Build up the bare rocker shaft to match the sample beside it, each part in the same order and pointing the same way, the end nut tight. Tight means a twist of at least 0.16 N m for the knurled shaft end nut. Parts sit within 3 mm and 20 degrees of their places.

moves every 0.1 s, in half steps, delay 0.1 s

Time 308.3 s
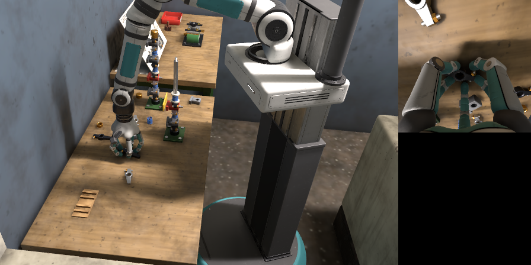C536 R441734524500600500463500593040t500472646i526492646m517524647r483522646l473491647e477576525

Ri496501500r503497500
Ri496501500r503497500
Ri496501500r502496500
Ri496502500r502496500
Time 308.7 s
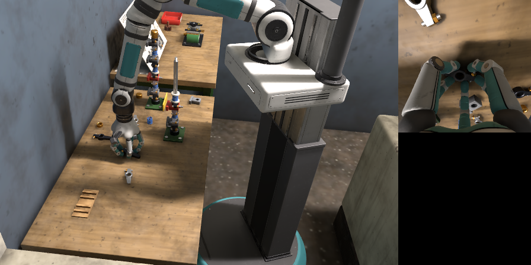C536 R441734524500600500463500593038t500471646i522493646m518524647r487519646l472491646e477576525

Ri496502500r503496500
Ri496502500r503496500
Ri495501500r503496500
Ri495501500r503496500
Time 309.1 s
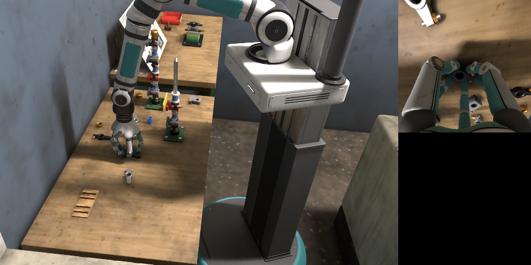C536 R441734524500600500463500593035t500471646i517495647m518524647r490514647l472491646e477576525

Ri495501500r503496500
Ri497501500r500500499
Rt500503499i495502497m496496498r504496497l505501498
R503502501t500507498i490504494m493492496r507491494l510503496
Rt500509496i487505491m491489494r509488492l514504494
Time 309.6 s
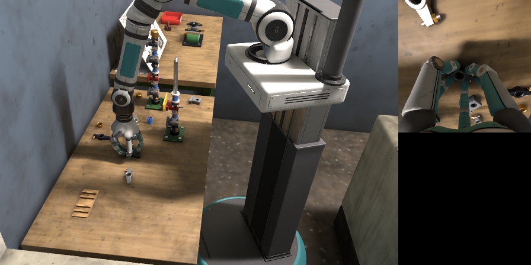C536 R441734524500600500463500593033t500471646i514495647m518524646r490513647l472491646e477576525

hold
Rm493490495
R503496501t500507497i489504493r508490493l511503495
R501486502t500506498i490504494m494492496l510503496
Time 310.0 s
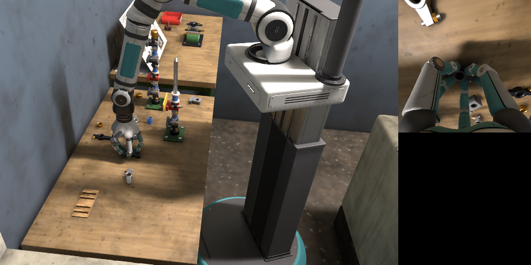C536 R441734524500600500463500593030t500473646i513495646m517522646r491512646l474492646e476576525

R501470502i491504495r507491494
R509448500500498500500t500505498m494493497r507492494l509502496
R521428498500492500500i492504495m495494497r507492495
R534408496500474500500
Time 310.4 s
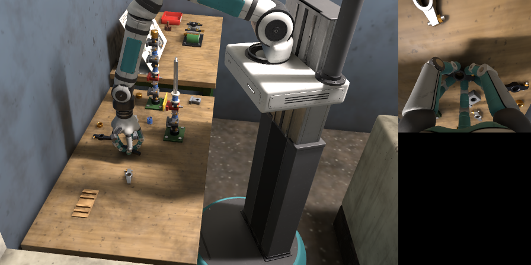C536 R442729524500600500463500593030t500473646i513495646m517522646r491512646l474492646e479570525

R545394495500456500500r506493495l508502497
R554388495500442500500
R559388497502434499500
R558390500501432497500
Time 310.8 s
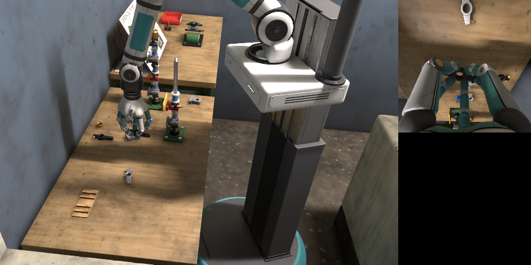C536 R451707523499600500437500578030t500473646i514495646m517522646r491512646l474492646e490550525

R557392502499432498500
R558394509499430498500
R559394515501430497500
R558394522501432497500
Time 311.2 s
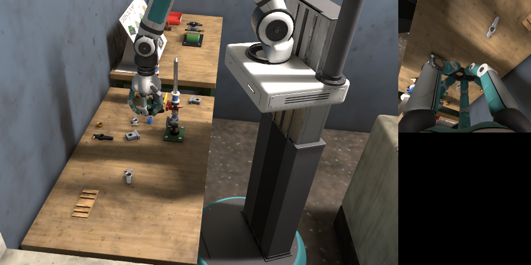C536 R464683523499600500407499536030t500473646i513495646m517522646r491512646l474492646e511530526

R557394527499432498500
R556398535500432500500
R553402543502432499500
R551410557501430497500i493504496
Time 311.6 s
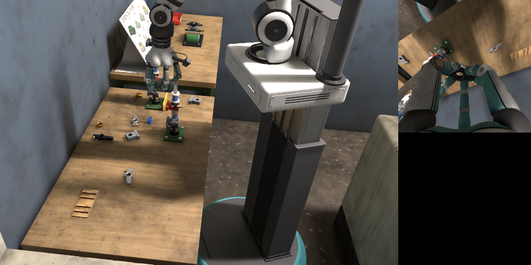C536 R476661528499600499401499485030t500473646i513495646m517522646r491512646l474492646e539517528

R548420572501432497500
R534444584502438499500
R519470587502444499500
R503494572501456497500
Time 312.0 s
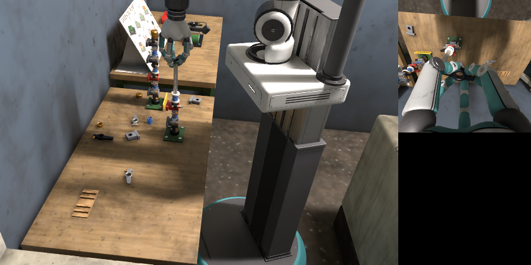C536 R486644543499600499421499439030t500473646i514495646m517522646r491512646l474492646e561515528

R492508551501470497500
R492510529502484499500
R496504513503494501500
hold
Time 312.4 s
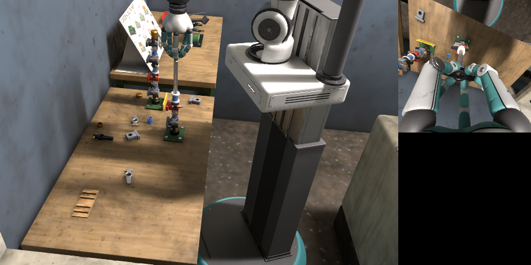C536 R486645554500600499438499422030t500473646i514495646m517522646r491512646l474492646e558515529

hold
hold
hold
hold
R498500501
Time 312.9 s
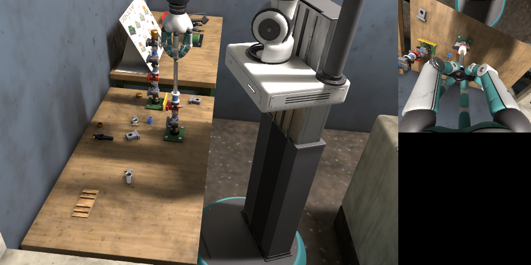C536 R486645554500600500438500421030t500473646i514495646m517522646r491512646l474492646e557515529

hold
hold
hold
R503500501500484500500i494504497r506494496
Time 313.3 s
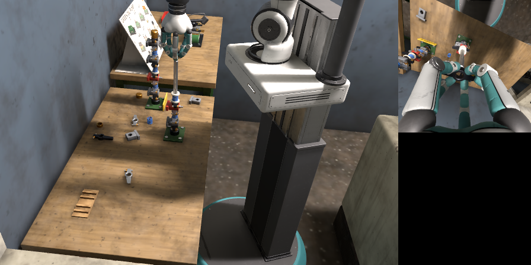C536 R485645554500600500438500421030t500473646i514495646m517522646r491512646l474492646e557515529

R503502501500472500500t500505498i495503497m496495498l507501497
R502506499500480500500t500504498r506495496
R500510500
R500514500
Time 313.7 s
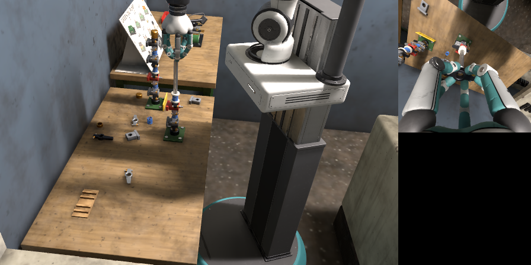C536 R486646554500600500449500414031t500473646i514495646m517523646r491512646l474492646e557515529

R500516500
R503518501r505495497l506501498
R501520502
R500526500
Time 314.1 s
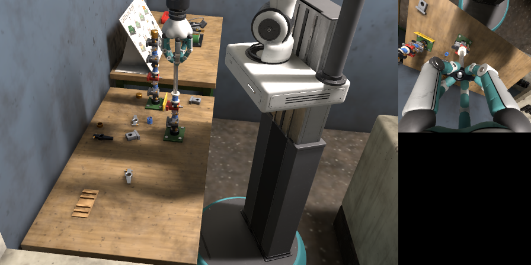C536 R486650554500600500449500414031t500473646i514495646m517523646r491512647l474492646e553515530

R502532499503500501500
R502534499514500502500
R504534498528500502500
R502534495532500502500
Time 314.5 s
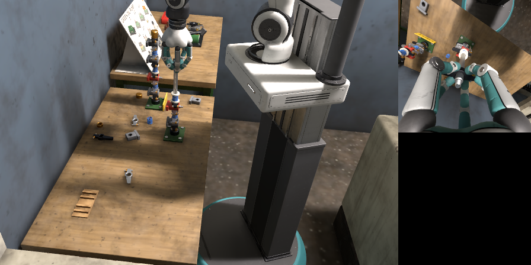C536 R486658554499600507449506414031t500473646i514495646m517523646r491512647l474492646e548516532

R500534496533500503500
R500538496533500503500i496503498m496496498
R498538496530500502500
R498540496530500502500
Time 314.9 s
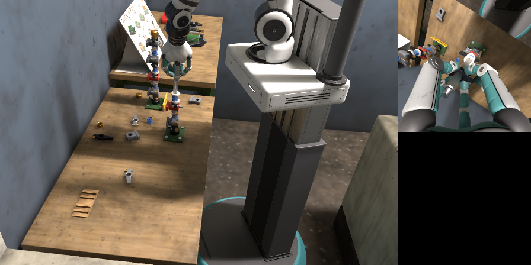C536 R486665554497595531449526418031t500472646i514494646m517522646r491512646l473491646e540517530

R501540497533500503500
R501536497525500505500
R500530500i496503498m500498500r504496497l506502497
R501530502m500499500l506503497
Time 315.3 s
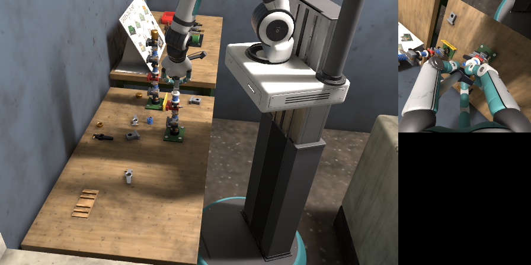C536 R485673554495587549448540424028t500471646i514495646m514519644r491512646l473490646e525522526

R502534499
R500534500
R500530500
R502522499
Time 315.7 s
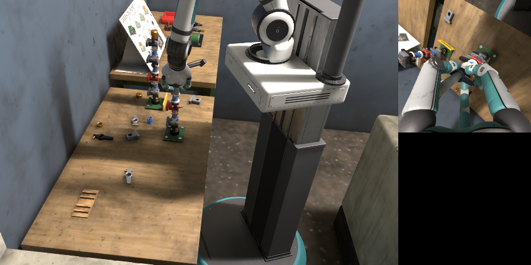C536 R485680554495587549448540424028t500471646i514495646m514519645r491512646l473491646e516526525

R502516499i495502498r503496498l506502498
Rt500502499i498501499r501498499l503501499
Rt500499500i501500500r501500500l500499500
Rm500501500r500501500
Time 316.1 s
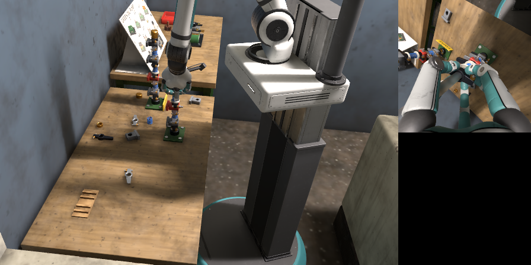C536 R486683554495587549448540424029t500471646i514495647m514519645r491512646l473491646e512529525

Ri501500500m501501500l499500500
R501498502t500499499m501502500r499501499
Rt500498499i502500499m502502500r499502499l498500499
Rt500494500i507498499m504505500r496506499l495498499
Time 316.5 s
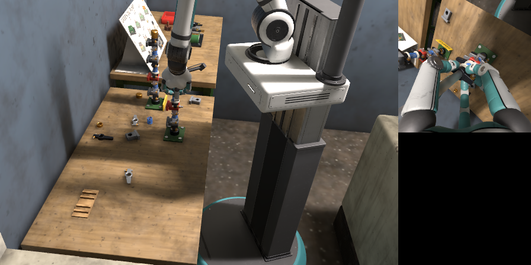C536 R486683553495587549448540424032t500469646i516494647m515520645r490514646l471490647e512529525

Rt500491501i513496500m507510501r492511500l491497500
Rt500494501i515495501m507510502r491513501l493498501
Ri513496501m506508502r492511502l497499501
Rt500501500m502503501r495507501
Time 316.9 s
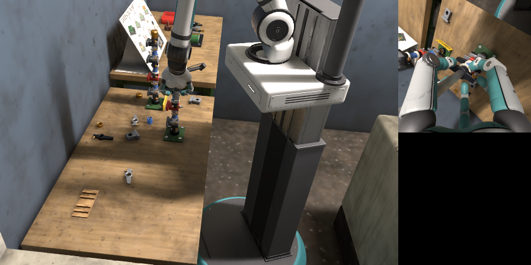C536 R486683554495587549448540424054t500461647i529490647m522530646r482525646l464488646e512529525

Rt500502500m499499500l502501500
R504500503
hold
hold
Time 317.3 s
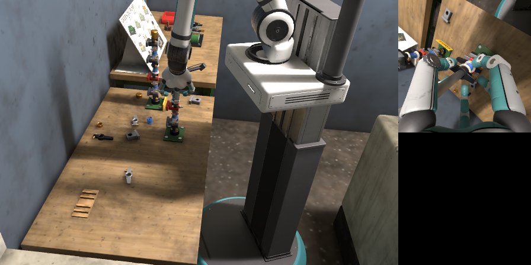C536 R486683554495587549448540424057t500463647i534489647m522530646r479529647l465489647e512529525

R503490496
R504480489
R504468482
R503460479t500498500i502499500m501501500r499501500l498499500
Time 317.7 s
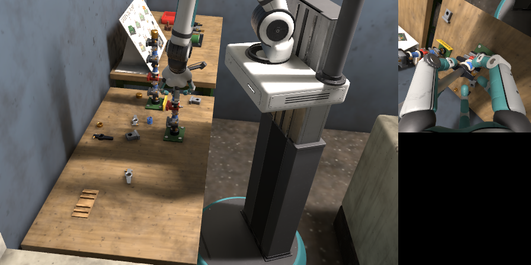C536 R486680552495587549448540424057t500463647i535489647m522530646r479530647l465489647e515528524

R485458467495508503500t500495500i505498500m503504500r497504500l495498500
R460468457486518507500t500494500i506498500m503505500r496505500l494498500
R434498459477532512500
R416532471467544515500
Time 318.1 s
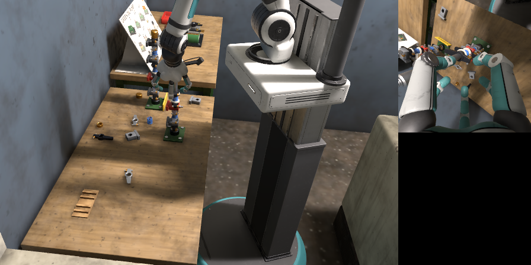C536 R480673544496590543440532427067t500458647i539487647m524533646r476533647l461487647e523523522

R410556487463550515500
R414566499464552514500
R426572509466552508500
R434578516467550506500
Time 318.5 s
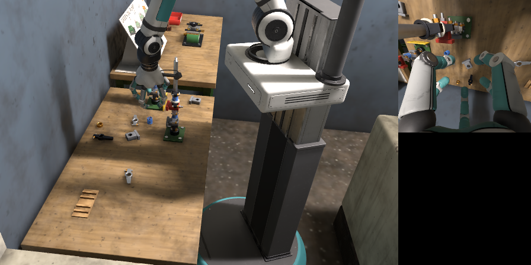C536 R461686540499598520414509450069t500457647i541487647m525535646r475535647l459487647e509531527

R442584523471552506500
R447590529478554505500
R455586530486552503500
R463578528494546501500
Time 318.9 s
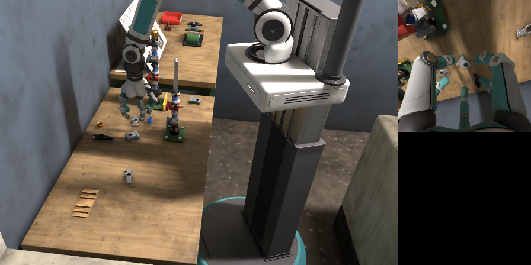C536 R448705544500600501401501487069t500457647i541487647m525535646r475535647l459487647e493547537

R476562523499536503500
R488544517501524502500
R498524510501514502500
R501510506501506502500
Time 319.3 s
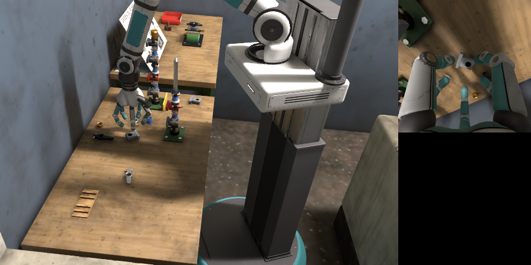C536 R443717549500600500401500511069t500457647i541487647m525535646r475535647l459487647e484560541

R504502503500502500500
hold
R502498499
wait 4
R502498499
hold
R502498499
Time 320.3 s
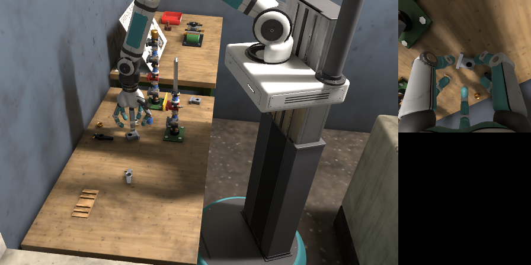C536 R443718549500600500401500513069t500457647i541487647m525535646r475535647l459487647e484562542

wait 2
R500518500
R500538500
R502550499
R502550499
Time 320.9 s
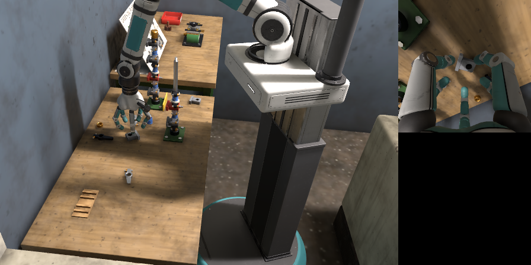C536 R443722549500600500401500513069t500457647i541487647m525535646r475535647l459487647e482565542

R502542499
R503532501
R503522501
R503514501
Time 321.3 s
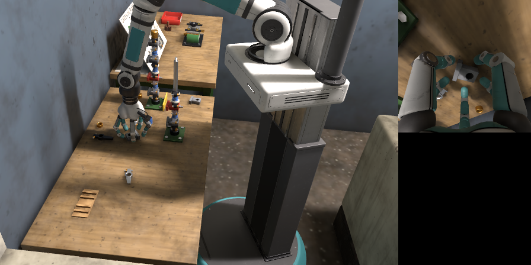C536 R443732549500600500401500513069t500457647i541487647m525535646r475535647l459487647e479574543

R500506500
hold
hold
hold
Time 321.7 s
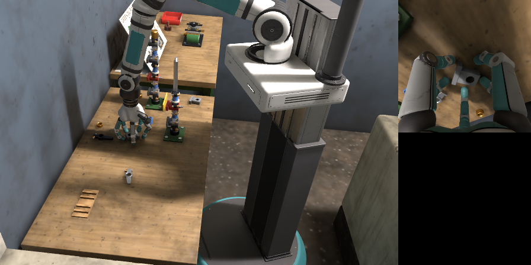C536 R443734549500600500401500513069t500457647i541487647m525535646r475535647l459487647e478576543

Rt500503500i496502500m498497500r503497500l504501500
Rt500505500i494502500m497496500r503495500l505502500
Rt500505500r503495500l505502500
Rt500505500i494502500m497496500r503495500l505502500
Rt500505500i494502500m497496500r504495500l505502500
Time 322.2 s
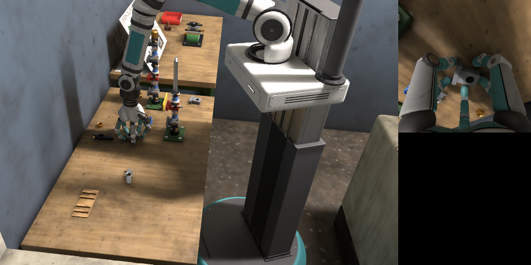C536 R443734549500600500401500513060t500462647i536489647m522531646r478530647l464488647e478575543

Rt500505500i494502500m497496500r504495500l505502500
Rt500505500i494502500m497496500r504495500l505502500
Rt500499500i494502500m501500500r504495500l500500499
Rt500499500i494502500r504495500
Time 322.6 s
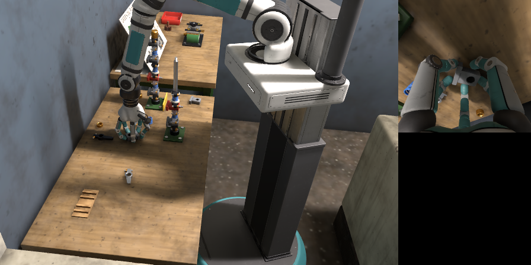C536 R443734549500600500401500513050t500466647i529491647m521529647r482524647l468490647e478575543

Ri494502499m500500499r504495499l500500499
Ri494502499r504495499
Ri494502500r503495500l500500501
Rt500503499i497501499m498498499r502498499l502501499
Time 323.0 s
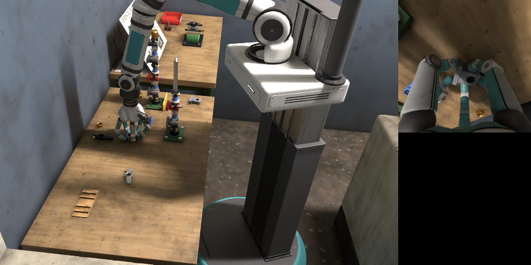C536 R443734549500600500401500513047t500465647i522493647m521530647r486519647l467489647e478575543

Rt500508497i491503495m494492497r505493495l509503497
Rt500512495i486505491m491487494r509488491l515505494
Rt500512496i484505491m490486494r511486491l516505494
Rt500511496m490486494l514506494
Rl512506495
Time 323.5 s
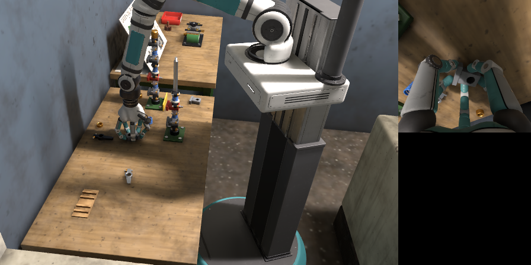C536 R443734549500600500401500513043t500468646i521493646m520528646r486518646l470489646e478576543

Rl512507495
Ri485505492
hold
R502490499t500509497i487505494m492488495r509490494l510507496
R502478499t500508497i489504494m493489495r508491494l508506496
R504460503t500507498i490504495m494490496r507492495l507506497
R505440511500496500500t500506498l506505497
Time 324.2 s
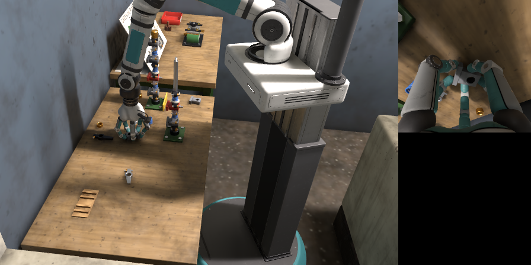C536 R443732549500600500401500513044t500468646i521493646m521528646r487519646l470490646e479574543

R508420521500480500500i491504496m494491497r506492496l505505498
R513402529500456500500r506493496
R516392537500438500500t500505498i492504496l505505498
R520388539500424500500i491504495
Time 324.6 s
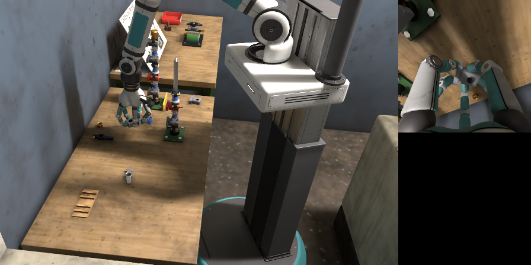C536 R445716553500600500400500496044t500468646i522493647m521529646r487519646l470490646e485560544

R522388538500418500500l504505498
R523390537502416499500
R527394536502416499500m494491497
R531396534501416497500r506493496
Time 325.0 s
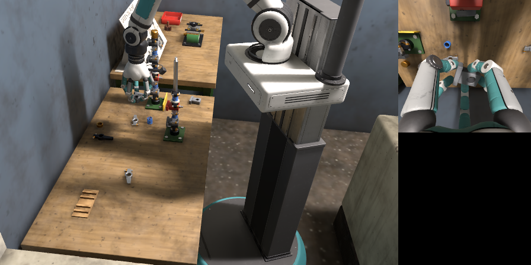C536 R449691561499600500420499440044t500468646i522493646m521529646r487519646l470490646e500541546

R536396531499416498500i492504496
R543394527500416500500
R548394523502416499500
R551396517502416499500
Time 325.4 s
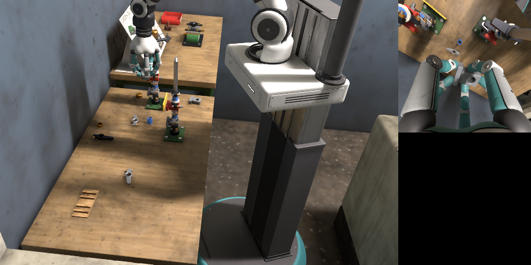C536 R457669568499600500471499404044t500468646i522493646m521529646r487519646l470490646e518527544

R558402504499416498500
R568408488499416498500
R572430470502420499500
R571460455502428499500
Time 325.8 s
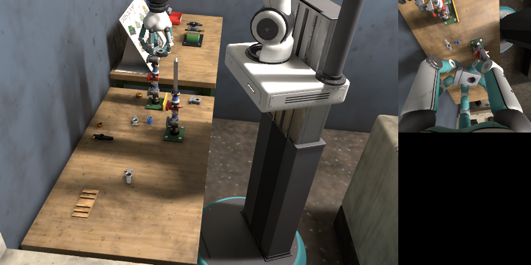C536 R469647569499600500533500406044t500468646i522493646m521529646r487519646l470490646e540518537

R556488451499440498500
R535504458499456498500
R517510471499472498500
R506508486499486498500t500504499m493491496l503505499
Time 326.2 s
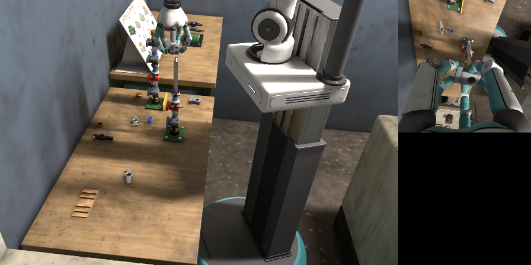C536 R482643559499600500572501430044t500468646i522493646m521529646r487519646l470490646e554515530

hold
hold
hold
hold
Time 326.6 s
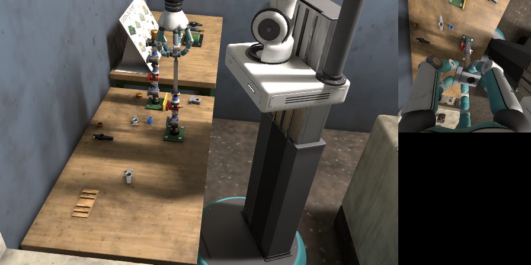C536 R482644557500600500576500435044t500468646i522493646m521529646r487519646l469490646e554515530

hold
R498500501
hold
hold
hold
